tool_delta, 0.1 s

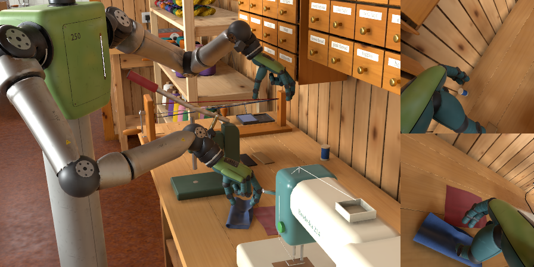R 90 618 1208, 10 99 -3, 96 -11 -24, 39, tips 15 20 124, 24 74 125, 6 74 125, -10 40 66, -21 39 59. L 209 403 1492, 0 100 0, -97 0 26, 91, tips 15 7 124, 24 -97 126, 6 -101 125, -10 -40 66, -21 -39 60. Camera 663, -1 33 94, 100 4 0

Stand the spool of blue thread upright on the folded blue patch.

R493498474501500502506t500497500i500502500m500502500r500500500l500500500 L500496529501492503480t500488500i500511500m500512500r500500500l500500500
